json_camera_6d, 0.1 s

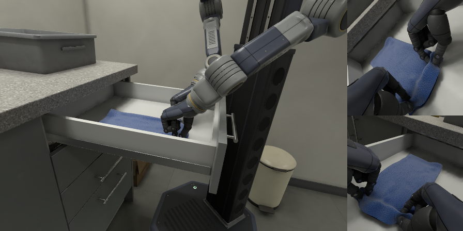R 25 25 646, -5 100 -1, -100 -5 -5, 0, tips 16 39 123, 16 58 124, 7 45 63, -10 43 56, -22 42 51. L 10 67 550, -7 91 41, 82 29 -49, 0, tips 15 -37 125, 16 -53 126, 6 -45 63, -10 -43 56, -22 -41 51. Camera 1067, 7 -91 -41
{"right": {"position": [0.025, 0.025, 0.646], "rotation": [0.052, -0.010, -0.999, -0.997, -0.053, -0.051], "gripper": 0.000, "thumb": [0.016, 0.039, 0.123], "index": [0.016, 0.058, 0.124], "middle": [0.007, 0.045, 0.063], "ring": [-0.010, 0.043, 0.056], "little": [-0.022, 0.042, 0.051]}, "left": {"position": [0.010, 0.067, 0.550], "rotation": [0.561, -0.307, 0.768, 0.825, 0.285, -0.488], "gripper": 0.000, "thumb": [0.015, -0.037, 0.125], "index": [0.016, -0.053, 0.126], "middle": [0.006, -0.045, 0.063], "ring": [-0.010, -0.043, 0.056], "little": [-0.022, -0.041, 0.051]}}

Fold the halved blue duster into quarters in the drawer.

{"right": {"position": [0.025, 0.011, 0.640], "rotation": [0.051, -0.007, -0.999, -0.997, -0.053, -0.051], "gripper": 0.000, "thumb": [0.020, 0.074, 0.103], "index": [0.024, 0.024, 0.105], "middle": [0.007, 0.044, 0.063], "ring": [-0.011, 0.044, 0.055], "little": [-0.021, 0.042, 0.051]}, "left": {"position": [0.011, 0.053, 0.544], "rotation": [0.562, -0.308, 0.768, 0.824, 0.285, -0.489], "gripper": 0.000, "thumb": [0.021, -0.079, 0.101], "index": [0.026, -0.011, 0.098], "middle": [0.006, -0.045, 0.063], "ring": [-0.010, -0.043, 0.056], "little": [-0.021, -0.041, 0.051]}}
